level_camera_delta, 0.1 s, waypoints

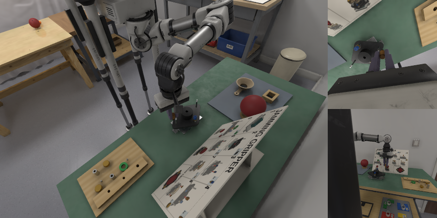R -8 479 361, 0 100 -1, -90 0 -44, 15. Base. Camera 618, -7 77 63, 100 9 0

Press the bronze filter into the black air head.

R551506552501498499494 B500500500
